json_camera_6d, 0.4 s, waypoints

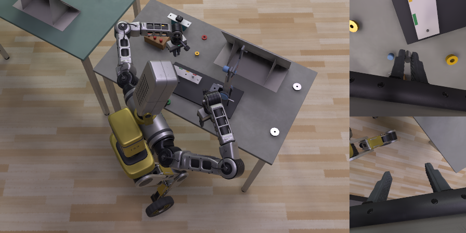R 159 20 1652, 1 44 90, 88 -43 20, 66. L 10 -372 2100, 0 44 90, -86 46 -22, 13. Base. Camera 1826, -1 -44 -90
{"right": {"position": [0.159, 0.020, 1.652], "rotation": [-0.471, -0.790, 0.392, 0.882, -0.427, 0.199], "gripper": 0.066}, "left": {"position": [0.010, -0.372, 2.100], "rotation": [0.508, 0.773, -0.380, -0.861, 0.458, -0.221], "gripper": 0.013}, "base": [0.000, 0.000, 0.000]}

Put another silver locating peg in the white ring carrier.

{"right": {"position": [0.159, 0.020, 1.652], "rotation": [-0.471, -0.790, 0.391, 0.882, -0.427, 0.199], "gripper": 0.066}, "left": {"position": [0.054, -0.289, 2.089], "rotation": [0.516, 0.766, -0.384, -0.856, 0.468, -0.218], "gripper": 0.000}, "base": [0.000, 0.000, 0.000]}
